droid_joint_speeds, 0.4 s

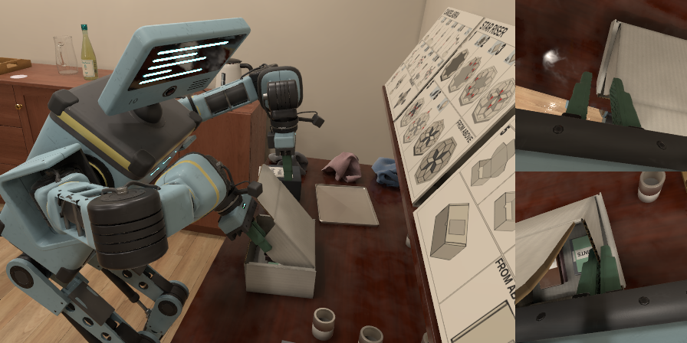R joints 147 40 -106 138 59 -79 102, 481 -127 127, 65 7 -76, 5 -100 -5, 2. L joints 148 27 -90 103 -76 95 83, 493 88 208, 13 2 -99, 11 -99 0, 24. Torso joints 277. Base. Camera 609 -873 669, -18 88 -43, 98 22 4

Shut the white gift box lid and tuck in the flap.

[-0.02, 0.00, -0.02, 0.00, -0.03, 0.01, 0.01, 1.00, -0.12, -0.32, -0.08, -0.43, 0.13, -0.04, -0.12, 0.78, 0.008, 0.000, 0.000, 0.000]
